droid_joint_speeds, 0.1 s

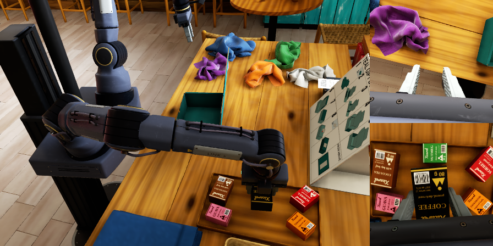R joints 26 60 33 49 -35 77 -89, 632 -306 108, 1 26 -97, 100 -2 0, 55. L joints -3 -1 -34 107 -15 55 -27, 354 434 240, 17 0 -98, 0 -100 0, 40. Torso joints 525. Base. Camera 553 -869 808, -16 76 -63, 99 13 -9

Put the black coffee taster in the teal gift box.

[0.14, -0.59, 0.00, 1.22, -0.01, -0.59, 1.07, 0.58, 0.00, 0.00, 0.00, 0.00, 0.00, 0.00, 0.00, 0.64, 0.001, 0.000, 0.000, 0.00]
